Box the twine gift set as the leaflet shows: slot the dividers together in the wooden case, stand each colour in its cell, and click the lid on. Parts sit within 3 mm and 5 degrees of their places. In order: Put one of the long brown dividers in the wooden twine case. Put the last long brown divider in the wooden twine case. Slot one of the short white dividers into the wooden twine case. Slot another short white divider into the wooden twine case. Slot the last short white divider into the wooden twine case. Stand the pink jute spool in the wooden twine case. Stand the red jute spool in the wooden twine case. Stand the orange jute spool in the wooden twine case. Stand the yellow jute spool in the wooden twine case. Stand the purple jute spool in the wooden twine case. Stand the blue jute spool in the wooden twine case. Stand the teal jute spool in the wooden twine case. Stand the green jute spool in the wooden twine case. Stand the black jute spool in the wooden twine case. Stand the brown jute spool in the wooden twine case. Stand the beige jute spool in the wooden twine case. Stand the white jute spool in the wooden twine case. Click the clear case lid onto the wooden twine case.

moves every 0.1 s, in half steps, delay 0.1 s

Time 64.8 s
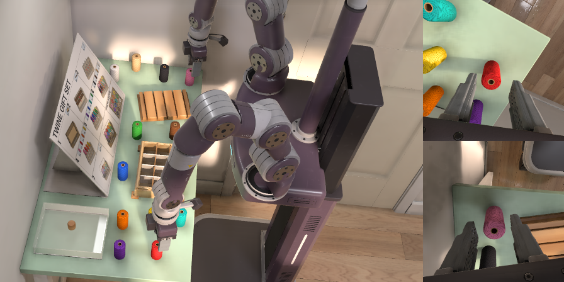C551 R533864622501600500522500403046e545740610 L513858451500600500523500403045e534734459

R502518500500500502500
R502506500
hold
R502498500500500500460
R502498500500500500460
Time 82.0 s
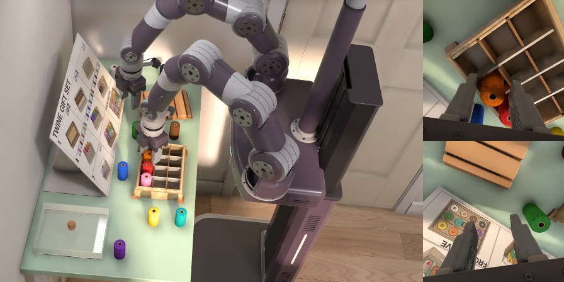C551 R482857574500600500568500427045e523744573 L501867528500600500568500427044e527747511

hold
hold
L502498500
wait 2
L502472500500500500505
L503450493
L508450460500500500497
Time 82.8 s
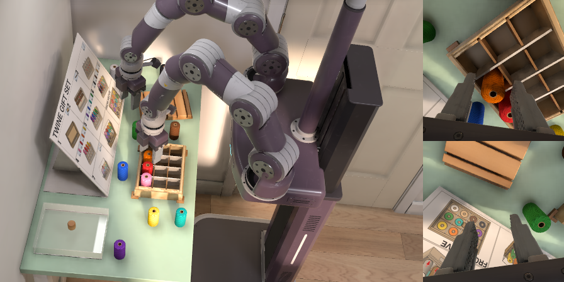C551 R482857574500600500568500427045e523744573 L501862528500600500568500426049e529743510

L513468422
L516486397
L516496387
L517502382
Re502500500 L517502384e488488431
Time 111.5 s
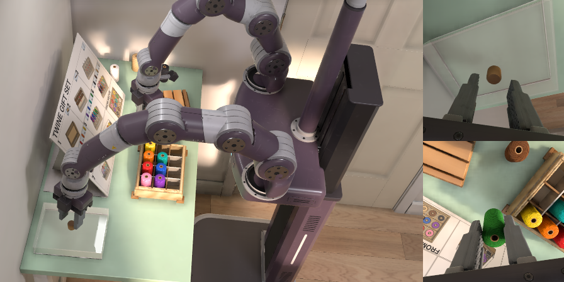C551 R499847551499600501568501427030e538731559 L450862464492599487585500447040e508760474

R580496431
R559512449
R535518472
R516512489 L500498502
hold
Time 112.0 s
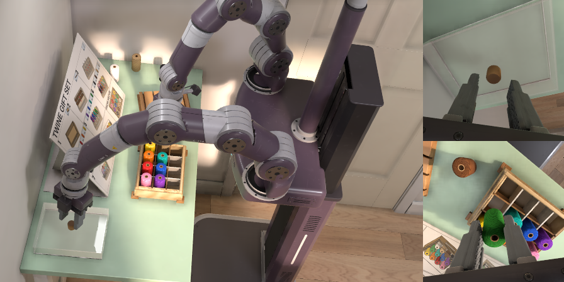C551 R513848539500600500569500427030e543730553 L450862464491599487585500447040e508760474

hold
hold
hold
R502500502
hold
hold
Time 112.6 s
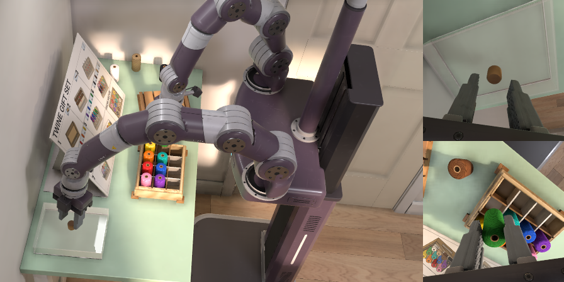C551 R513848538500600500569500427030e543730553 L450862464491599487585500447040e508760474

hold
R502510502
R502524500
R500544500
R500558500
R502562502
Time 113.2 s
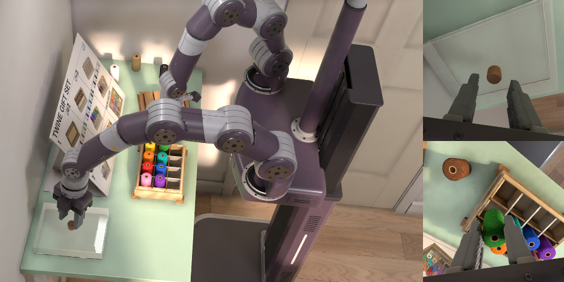C551 R513857538500600500569500427030e537736550 L450862464491599487585500447040e508760474

R504556501
R504540501
R502524502500500500514
hold
hold
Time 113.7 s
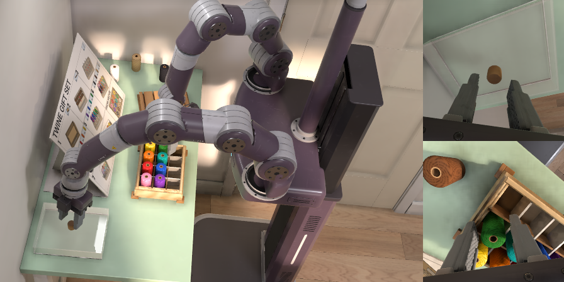C551 R513866538501600500569500427044e532743548 L450862464491599487585500447040e508760474

hold
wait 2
R502472500500500500505
R502450508
R500450541500504500497
R497466578500508500500
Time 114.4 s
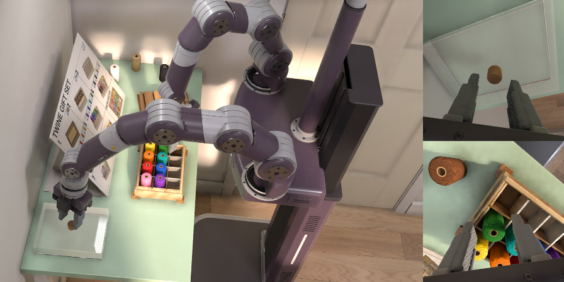C551 R513861539500600500569500427049e535739549 L450862464492599487585500447040e508760474

R497482605500510500500
R497494617500510500500
R498500621502510500500
R498500621502510502500
R498500623504510501500
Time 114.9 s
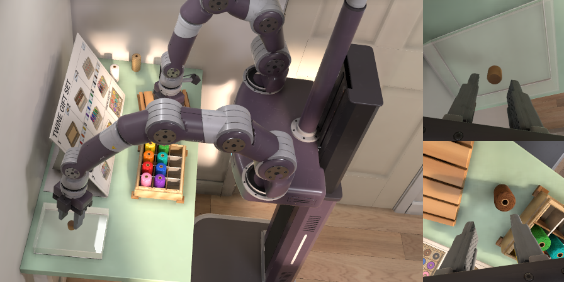C551 R512857566500600499562499422046e535734571 L450862464491599487585500447040e508760474

R498500623504510499500
R498500621502510500500
R498498621502510500500
R498500623504510499500
R500500620504510499500
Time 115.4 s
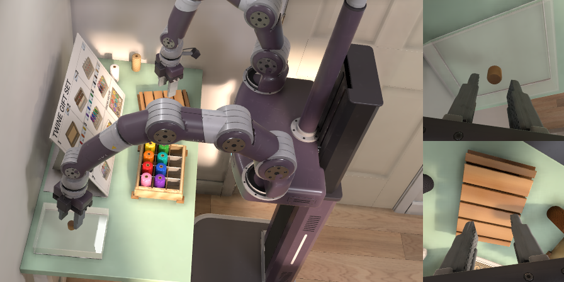C551 R511857597500600498555498417046e536736591 L450862464491599487585500447040e508760474

R500502618504510501500
R498504611504508501500
R501508586504508499500
R502510559502508500500
R502506530
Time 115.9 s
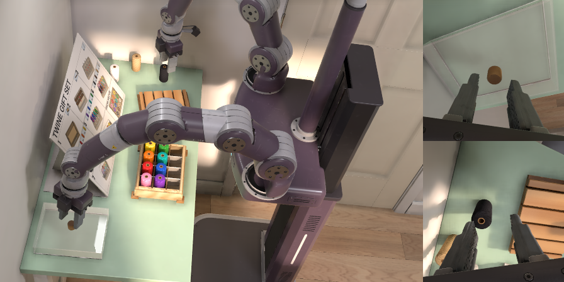C551 R510858623500600499548499412046e537740606 L450862464491599487585500447040e508760474

hold
hold
hold
hold
hold
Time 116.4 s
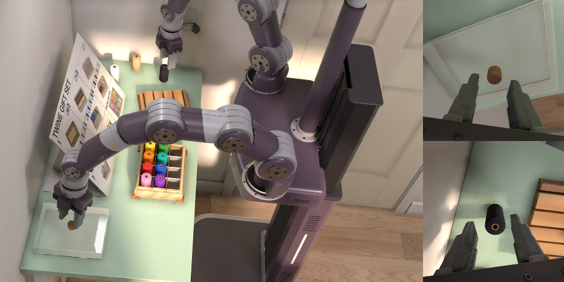C551 R510859625500600500547500412046e537741606 L450862464491599487585500447040e508760474

R500516498
R499532494
R499538494
R500532498
R502518500
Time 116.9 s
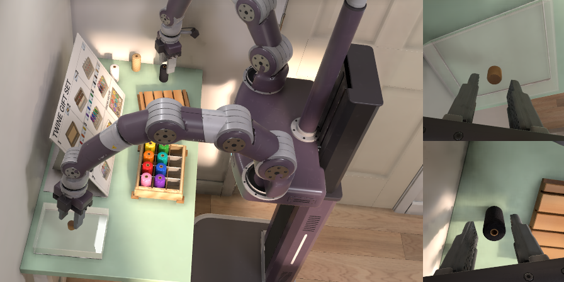C551 R509865624500600500547499412046e534746608 L450862464491599487585500447040e508760474

hold
hold
R502498498500500500460
R502498498500500500460
R502498500500500500460
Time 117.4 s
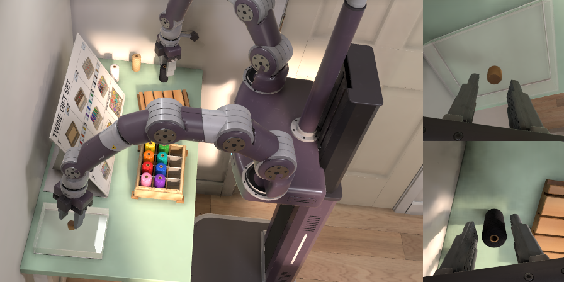C551 R510867625500600500547500412041e534747608 L450862464491599487585500447040e508760474

R502498500
R502494500
R502474498
R501450496
R503422483500496500500
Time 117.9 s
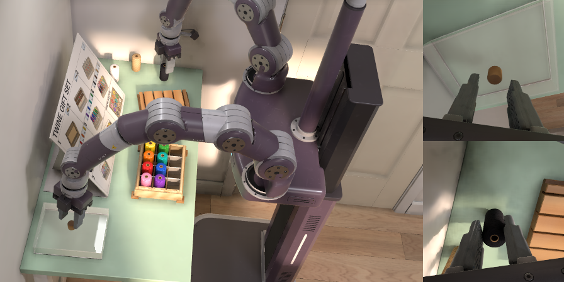C551 R509862624500600500547500412030e536743607 L450862464491599487585500447040e508760474

R505410464500494500500
R508420437500492500500
R511442412500492498500
R512466396498492498500
R512486389498492500500
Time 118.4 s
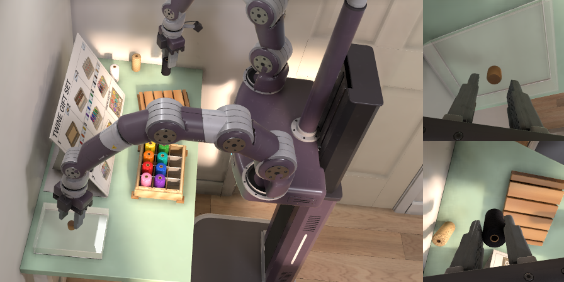C551 R511845607500600501553501415030e544729592 L450862464491599487585500447040e508760474

R514496387498494500500
R516500387498494498500
R514500387496494499500
R513500385496494501500
R515498385496494501500
